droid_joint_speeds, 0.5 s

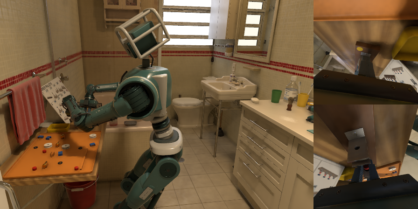R joints 45 63 -51 88 -76 74 109, 468 -300 48, 5 56 -83, -100 9 0, 17. L joints 59 -15 -60 53 65 -70 -41, 476 -226 52, -5 -57 -82, 100 -9 0, 0. Torso joints 356. Base. Camera -60 1086 590, 3 -95 -30, -100 -3 2

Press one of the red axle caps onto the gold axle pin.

[0.00, -0.01, -0.01, 0.03, -0.02, -0.01, 0.04, 0.93, 0.00, 0.00, 0.00, 0.00, 0.00, 0.00, 0.00, 1.00, 0.000, 0.000, 0.000, 0.000]
